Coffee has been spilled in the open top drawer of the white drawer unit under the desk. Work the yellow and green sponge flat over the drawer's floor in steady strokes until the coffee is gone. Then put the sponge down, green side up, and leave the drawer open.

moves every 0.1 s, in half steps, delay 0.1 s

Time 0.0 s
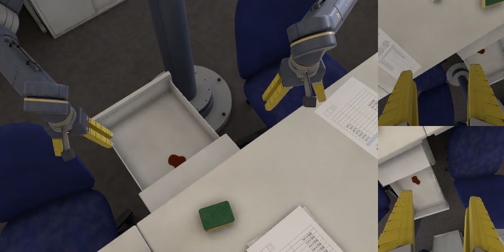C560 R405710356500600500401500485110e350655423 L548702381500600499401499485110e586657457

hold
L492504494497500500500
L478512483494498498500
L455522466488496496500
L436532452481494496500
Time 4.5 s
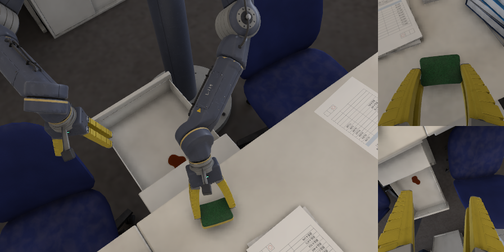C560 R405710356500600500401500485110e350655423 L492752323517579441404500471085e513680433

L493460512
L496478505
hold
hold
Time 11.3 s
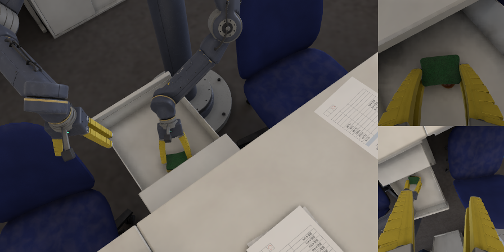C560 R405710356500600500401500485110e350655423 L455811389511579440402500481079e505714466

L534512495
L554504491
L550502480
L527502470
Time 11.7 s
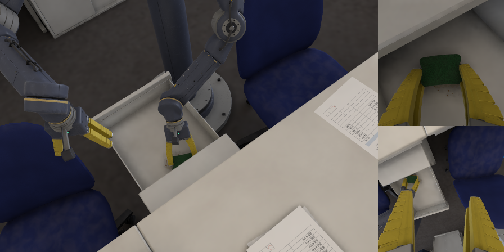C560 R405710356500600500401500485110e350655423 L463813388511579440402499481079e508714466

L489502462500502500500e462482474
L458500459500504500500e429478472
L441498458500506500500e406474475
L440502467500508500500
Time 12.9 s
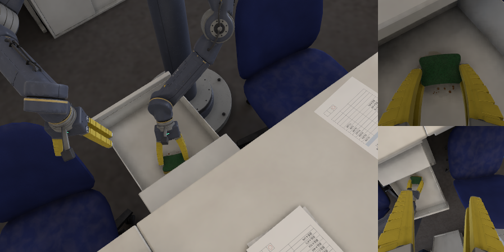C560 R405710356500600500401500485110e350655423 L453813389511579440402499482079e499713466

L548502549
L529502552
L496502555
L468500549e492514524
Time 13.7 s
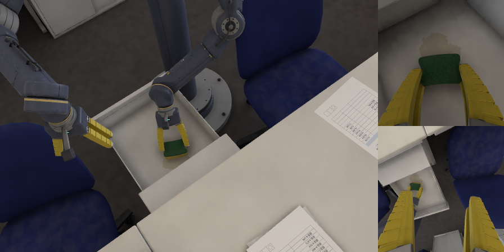C560 R405710356500600500401500485110e350655423 L450813403511579440402499482079e508719474

L444498458500524500500
L450492463502532501500
L471458476502524501500e525480464
L487420490e559486472
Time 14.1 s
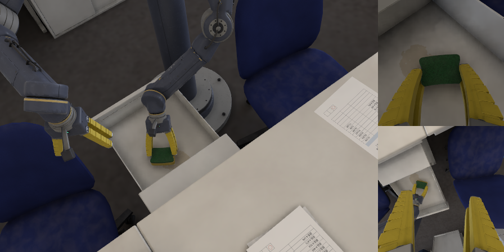C560 R405710356500600500401500485110e350655423 L439811395500579439400500500079e499715468

L500394503504500501500e572490481
L507388510507496500500e566494492
L512388517510490500500e554496498
L515390524512486501500e540500503
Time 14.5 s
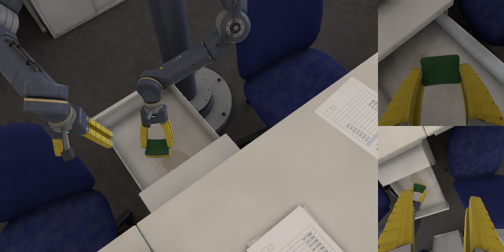C560 R405710356500600500401500485110e350655423 L440787397500582443400499499079e514713464

L517390528514484501500e528502506
L518392529514484501500e516504509
L517394530516484499500e503508512
L516400529514484498500e491510516
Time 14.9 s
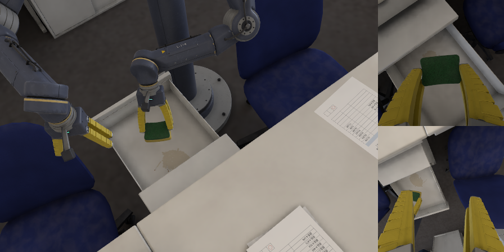C560 R405710356500600500401500485110e350655423 L442767403503587450401498490079e519713466

L513414522511488498500e483510512
L512438514508490499500e483508512
L510466507
hold
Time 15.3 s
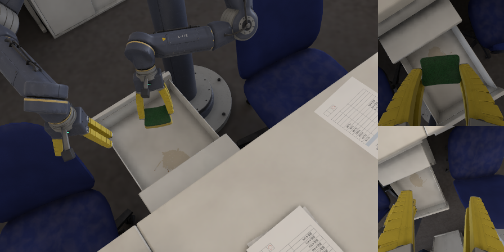C560 R405710356500600500401500485110e350655423 L445751407506590458402499482079e517715468

hold
hold
L494522491497500498500
L488546479494504498500
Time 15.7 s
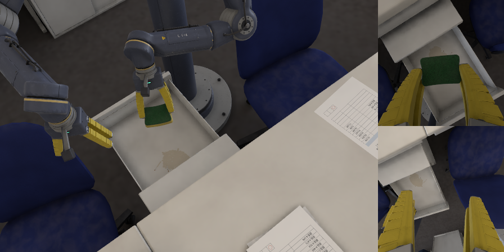C560 R405710356500600500401500485110e350655423 L445751407507590457402499482079e516715469

L482572467490506500500
L481586458486508499500e501484476
L478598456486510499500e489484474
L476598455486512499500e478486479
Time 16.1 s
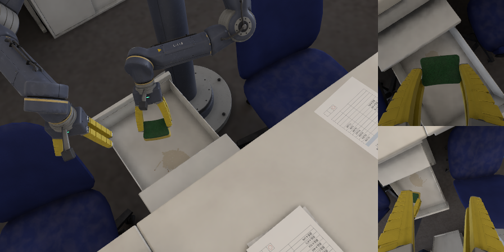C560 R405710356500600500401500485110e350655423 L441767399507587450401500486079e515713465

L475600456484512501500e465492486
L478598456484512501500e454492488
L487600458487508500500e449492492
L497600460492506501500
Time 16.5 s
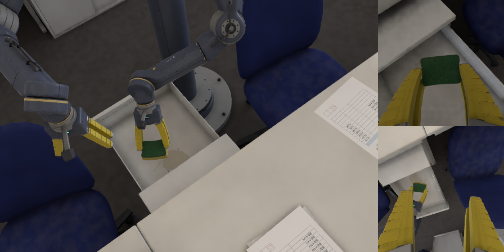C560 R405710356500600500401500485110e350655423 L436788390504581442400500493079e507711461

L507598468
L514590475
L512566487
L506544495
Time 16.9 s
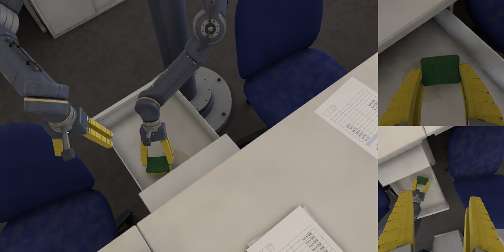C560 R405710356500600500401500485110e350655423 L438807383503579439400500494079e492709461

L496528499500504500500
L487518500500506500500
L492508501
L503504500
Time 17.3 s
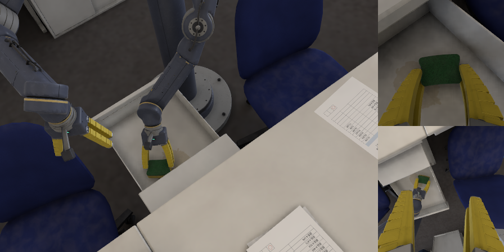C560 R405710356500600500401500485110e350655423 L437813383502579439400500497079e483708463

L524502498500498500500
L544502498500496500500
L559504504500496500500e572510494
L555500514
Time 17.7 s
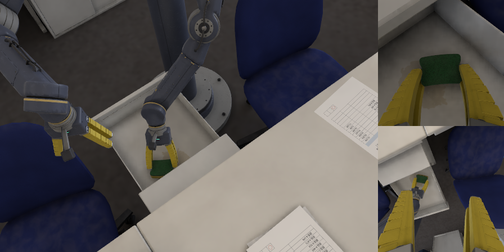C560 R405710356500600500401500485110e350655423 L443813383502579439400500496079e488709463

L545494524
L532482534
L506452539
L485424544502498501500e567506510
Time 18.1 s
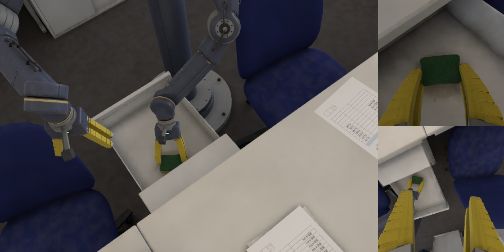C560 R405710356500600500401500485110e350655423 L450810389503579439400500495079e504712463

L474404541504498501500e555502506
L481398538506496499500e544500505
L488394533510492500500e535500504
L496392529512490501500e528500503
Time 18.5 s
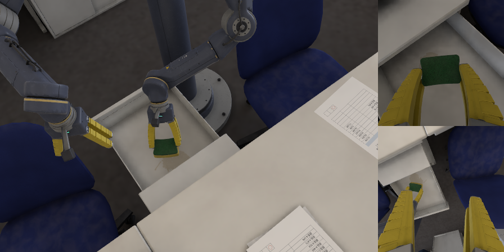C560 R405710356500600500401500485110e350655423 L446790397503581442400499493079e517713465

L498390526514490501500e518500503
L498390526514490501500e505502504
L498392526514490501500e492504507
L499398524514490501500e482508507
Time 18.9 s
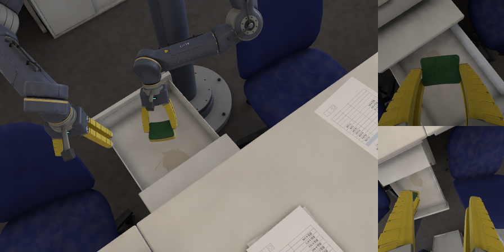C560 R405710356500600500401500485110e350655423 L445767403505587450401498487079e521713466

L498418519511492498500e475506506
L498438513508494499500e474506505
L500468507e482504504
L500488503e492502501
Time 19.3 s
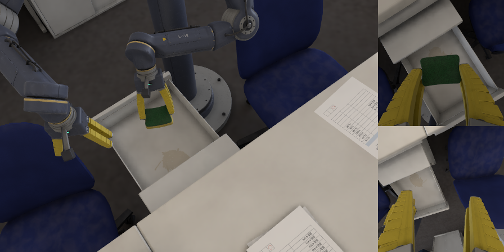C560 R405710356500600500401500485110e350655423 L445752407507590457402499482079e518714468

L500498500501498498500
hold
L500500500
L502500497
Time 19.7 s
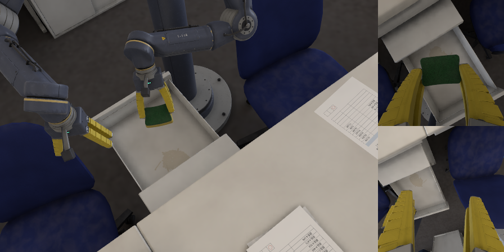C560 R405710356500600500401500485110e350655423 L445751407508590458402499481079e517715468

L512498484498500499500
L528494466496500499500
L545492444496500499500
L557490428494500501500e549468464
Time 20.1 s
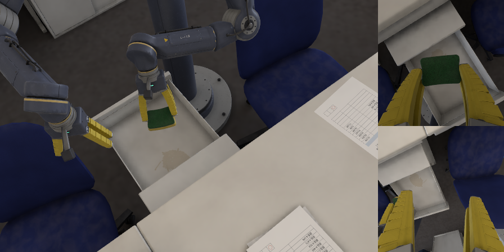C560 R405710356500600500401500485110e350655423 L450750400508589456402500481079e520712465

L562488417493500500500e553462460
L565490416491500498500e550462463
L565488416493500500500e547462468
L568488416493500500500e544464471
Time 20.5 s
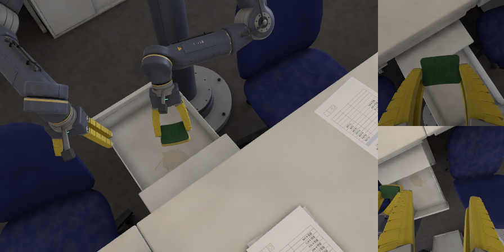C560 R405710356500600500401500485110e350655423 L462748385509587452402500481079e528706459

L569486414491500498500e540464473
L565488416491500498500e536464475
L567492418493500500500
L567496418493502500500
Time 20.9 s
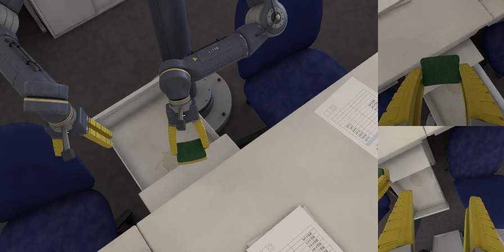C560 R405710356500600500401500485110e350655423 L476746368510584447402500481079e537699453

L570504417491502498500
L570512420491500498500
L568522426491500498500e515476484
L562528434491500498500e509478484
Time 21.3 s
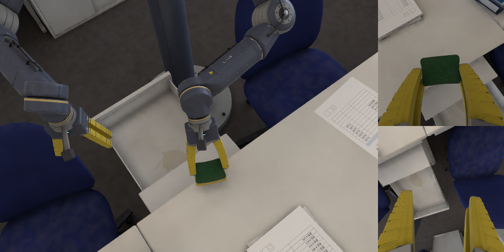C560 R405710356500600500401500485110e350655423 L493748349511581443402500481079e542691448

L544536451
L525540474497500500500
L510538487
L505530496499500502532
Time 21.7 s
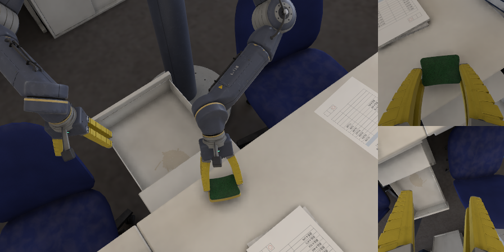C560 R405710356500600500401500485110e350655423 L500756341511580441402500481079e540690446

L501518498
L500508500
hold
L499502502
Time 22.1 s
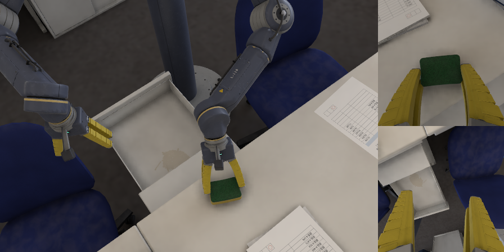C560 R405710356500600500401500485110e350655423 L500758341511580440402499481089e539691446

hold
hold
hold
hold
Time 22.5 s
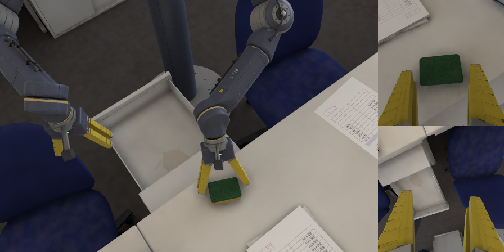C560 R405710356500600500401500485110e350655423 L500758341511580440402499481110e539691446

L498484509
L496462519
L493436532
L492420544e545492514
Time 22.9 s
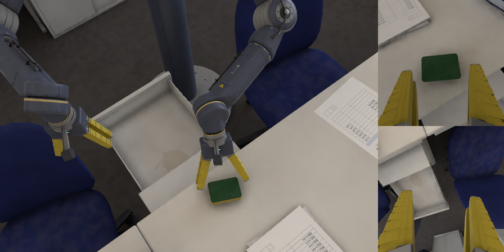C560 R405710356500600500401500485110e350655423 L499753344511579440402499481110e542691447

L492406551e546488512
L492406551e540486510
L490422543
L494444531501500498500
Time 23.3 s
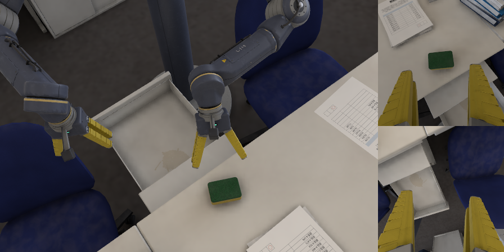C560 R405710356500600500401500485110e350655423 L497734354511579440402499481110e551689450

L495470516
hold
L500500500
hold
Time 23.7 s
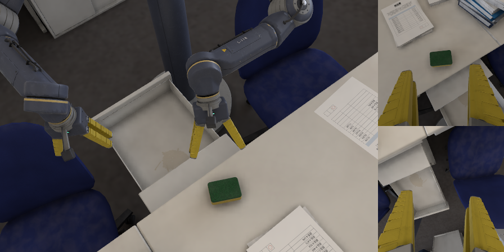C560 R405710356500600500401500485110e350655423 L497728357511579440402500481110e553688451

hold
hold
hold
hold
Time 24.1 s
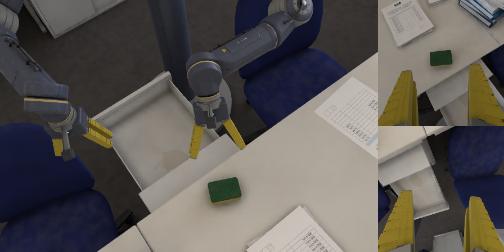C560 R405710356500600500401500485110e350655423 L497729357511579440402500481110e553688451

hold
hold
hold
hold
